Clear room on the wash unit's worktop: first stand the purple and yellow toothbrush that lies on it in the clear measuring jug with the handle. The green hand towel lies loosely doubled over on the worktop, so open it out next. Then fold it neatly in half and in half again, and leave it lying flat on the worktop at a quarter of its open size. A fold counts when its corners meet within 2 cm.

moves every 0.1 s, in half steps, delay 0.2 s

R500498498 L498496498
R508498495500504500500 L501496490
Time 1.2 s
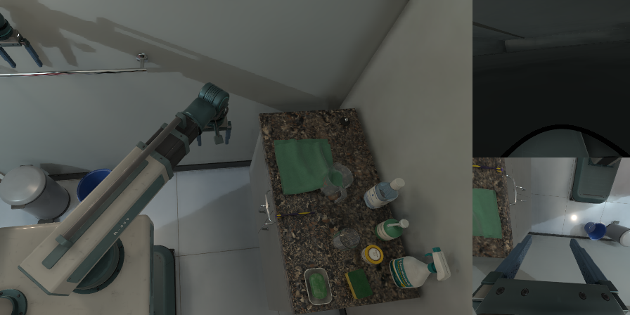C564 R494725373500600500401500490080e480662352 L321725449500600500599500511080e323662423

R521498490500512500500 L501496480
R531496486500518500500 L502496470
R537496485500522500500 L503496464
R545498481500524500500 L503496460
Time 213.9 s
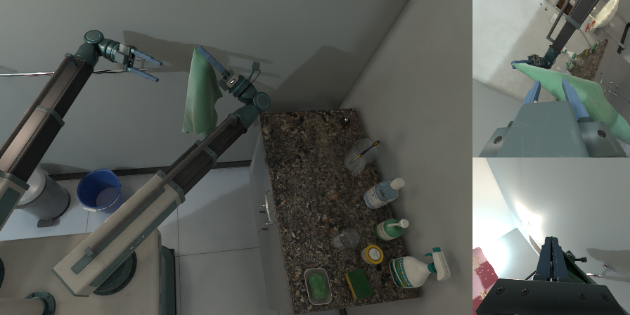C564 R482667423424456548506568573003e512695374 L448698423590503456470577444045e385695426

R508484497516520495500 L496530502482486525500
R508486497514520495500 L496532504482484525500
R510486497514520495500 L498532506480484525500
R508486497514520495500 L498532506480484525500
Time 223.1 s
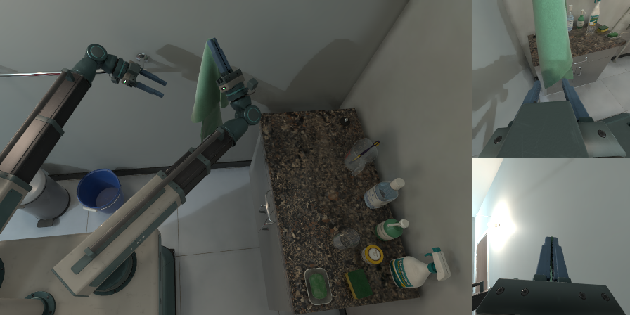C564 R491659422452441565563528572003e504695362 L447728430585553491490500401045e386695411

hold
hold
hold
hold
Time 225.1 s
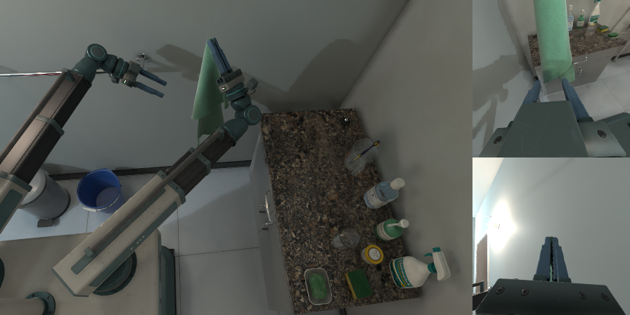C564 R491659422452441565563528572003e504695362 L447728430585553491490500401045e386695411

hold
hold
hold
hold
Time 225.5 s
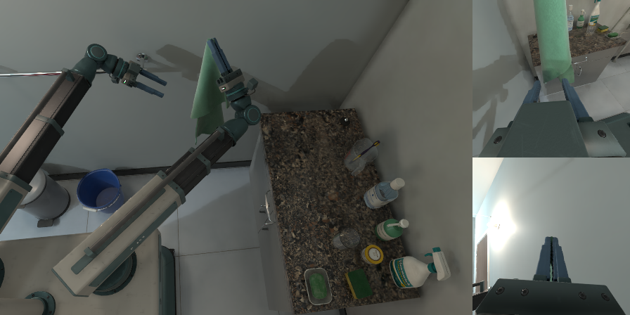C564 R491659422452441565563528572003e504695362 L447728430585553491490500401045e386695411

hold
hold
hold
hold
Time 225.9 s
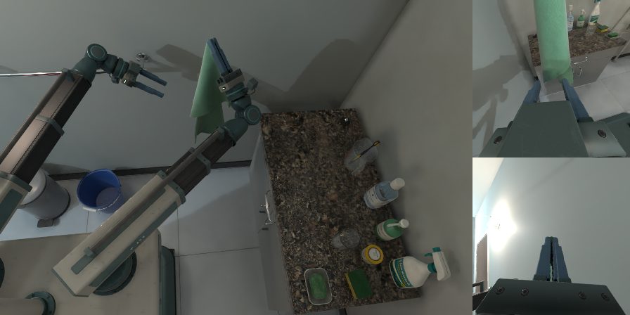C564 R491659422452441565563528572003e504695362 L447728430585553491490500401045e386695411

hold
hold
hold
hold
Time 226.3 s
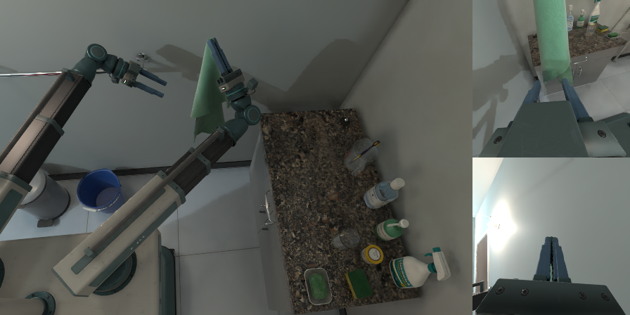C564 R491659422452441565563528572003e504695362 L447728430585553491490500401045e386695411

hold
hold
hold
hold
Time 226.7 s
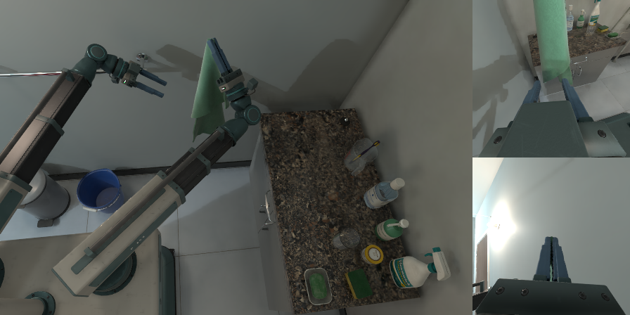C564 R491659422452441565563528572003e504695362 L447728430585553491490500401045e386695411

hold
hold
hold
hold
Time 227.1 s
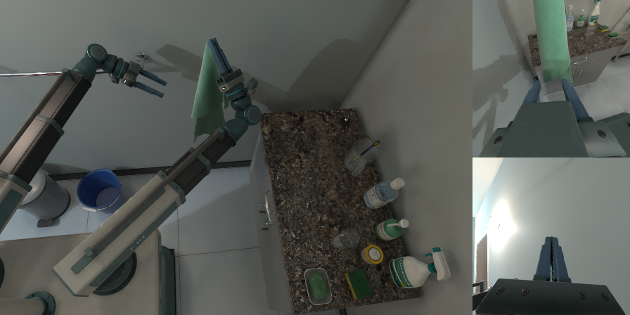C564 R491659422452441565563528572003e504695362 L447728430585553491490500401045e386695411

hold
hold
hold
hold
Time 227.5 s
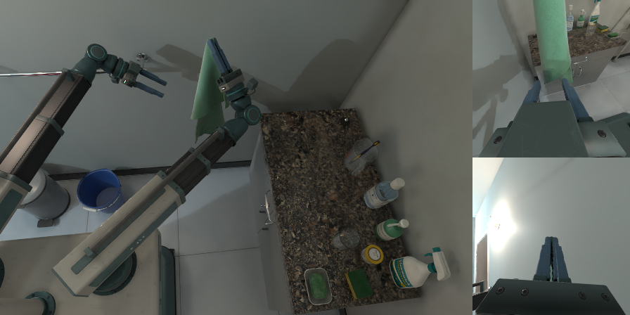C564 R491659422452441565563528572003e504695362 L447728430585553491490500401045e386695411

hold
hold
hold
hold
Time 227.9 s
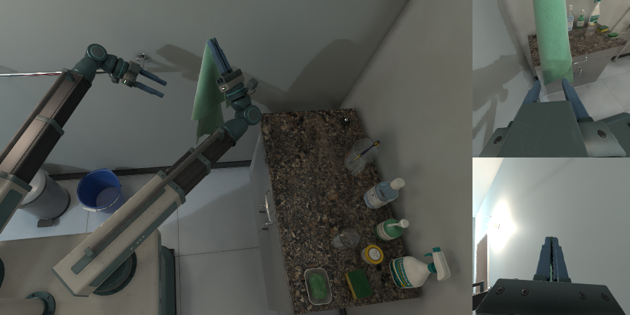C564 R491659422452441565563528572003e504695362 L447728430585553491490500401045e386695411

hold
hold
hold
hold
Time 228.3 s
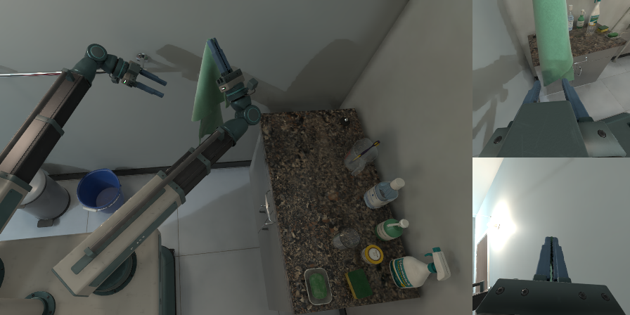C564 R491659422452441565563528572003e504695362 L447728430585553491490500401045e386695411

hold
hold
hold
hold
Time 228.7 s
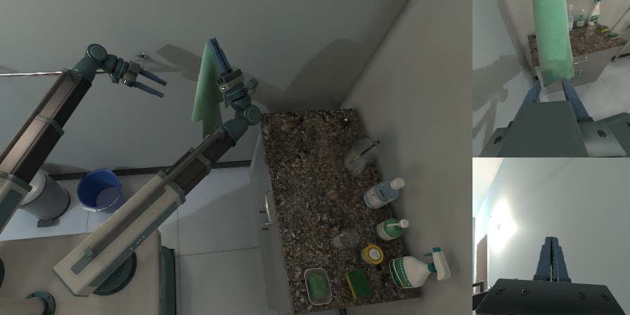C564 R491659422452441565563528572003e504695362 L447728430585553491490500401045e386695411

hold
hold
hold
hold
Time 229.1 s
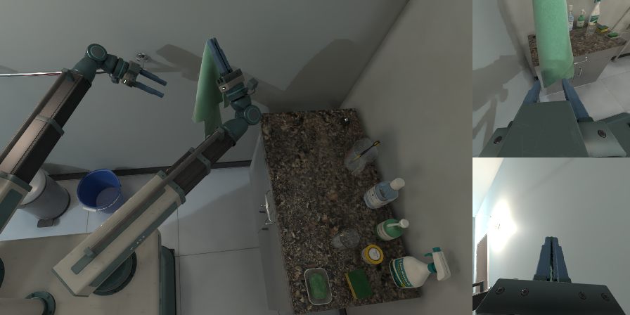C564 R491659422452441565563528572003e504695362 L447728430585553491490500401045e386695411

hold
hold
hold
hold
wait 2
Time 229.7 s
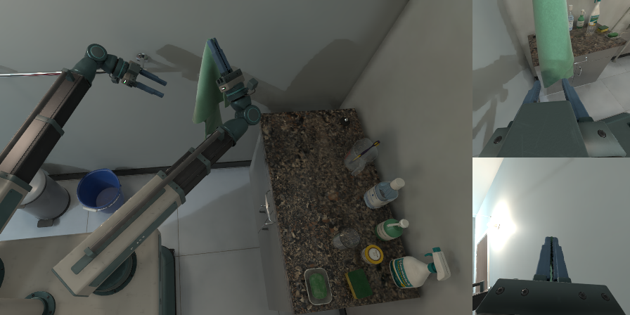C564 R491659422452441565563528572003e504695362 L447728430585553491490500401045e386695411

hold
hold
hold
hold
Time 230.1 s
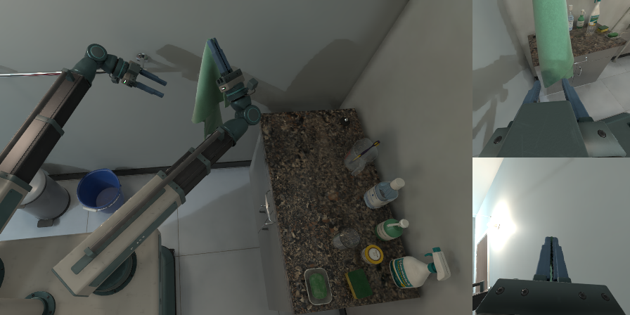C564 R491659422452441565563528572003e504695362 L447728430585553491490500401045e386695411

hold
hold
hold
hold
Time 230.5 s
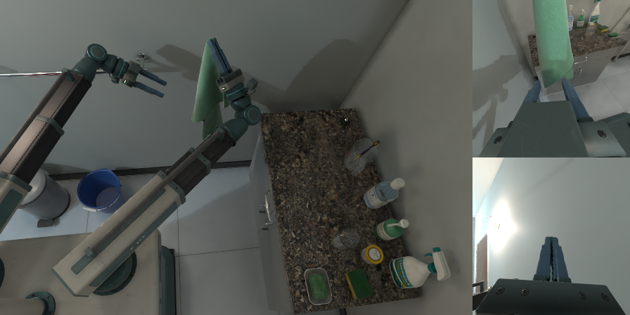C564 R491659422452441565563528572003e504695362 L447728430585553491490500401045e386695411

hold
hold
hold
hold
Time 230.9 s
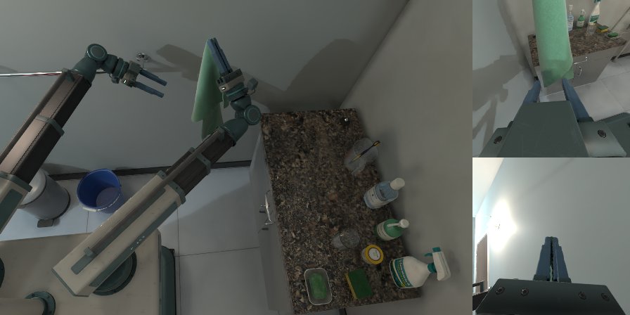C564 R491659422452441565563528572003e504695362 L447728430585553491490500401045e386695411

hold
hold
hold
hold
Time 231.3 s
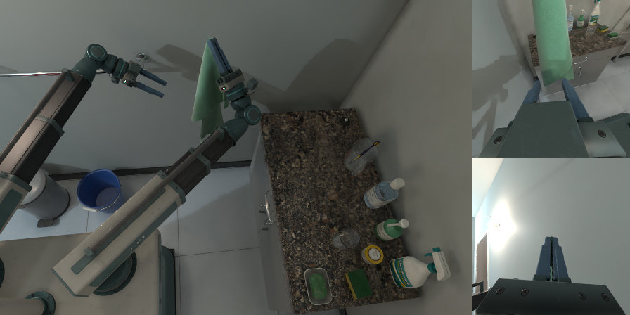C564 R491659422452441565563528572003e504695362 L447728430585553491490500401045e386695411

hold
hold
hold
hold
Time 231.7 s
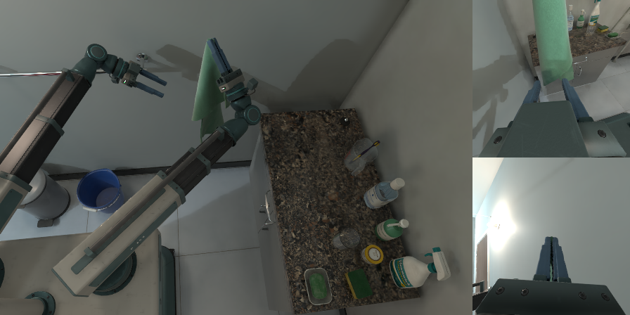C564 R491659422452441565563528572003e504695362 L447728430585553491490500401045e386695411

hold
hold
hold
hold
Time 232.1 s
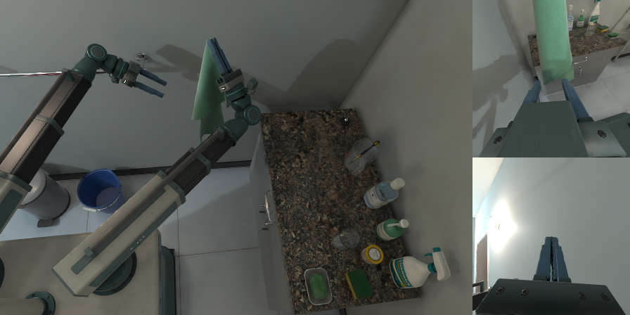C564 R491659422452441565563528572003e504695362 L447728430585553491490500401045e386695411

hold
hold
hold
hold
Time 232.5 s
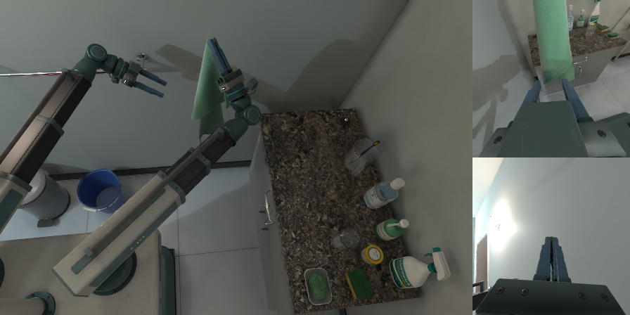C564 R491659422452441565563528572003e504695362 L447728430585553491490500401045e386695411

hold
hold
hold
hold
